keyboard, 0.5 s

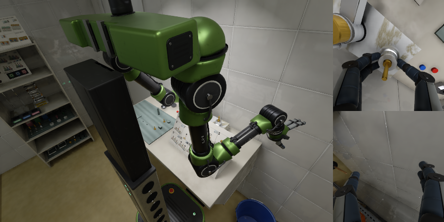R 537 644 543, 82 50 26, 43 -86 28, 126, tips 0 -75 146, 12 74 147, -12 74 147. L 151 837 1051, 8 100 -3, -95 9 28, 33, tips 0 25 145, 12 -25 146, -12 -24 146. Base. Camera 939, -7 61 79, 99 12 0

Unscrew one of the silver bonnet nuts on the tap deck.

L> f1 e10 thumb 0 17 5 index 0 -14 3 middle 0 -13 4
